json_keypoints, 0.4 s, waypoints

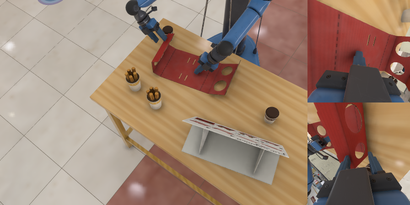R 449 -213 113, -5 58 -81, 7 -81 -58, 56. L 487 27 18, 30 -51 -81, 7 -83 55, 0. Camera 1313 466 1436, -34 -34 -88, -52 85 -12
{"right": {"points": [454.4, -282.7, 210.2, 446.2, -182.4, 134.6, 451.6, -243.8, 90.5]}, "left": {"points": [451.1, 88.2, 115.1, 487.9, 18.6, 24.0, 486.6, 35.2, 13.0]}}

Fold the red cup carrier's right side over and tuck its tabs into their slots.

{"right": {"points": [451.8, -249.7, 171.7, 442.3, -135.2, 120.0, 446.8, -186.0, 63.2]}, "left": {"points": [450.8, 88.1, 111.5, 487.4, 19.1, 19.9, 486.1, 35.8, 8.9]}}
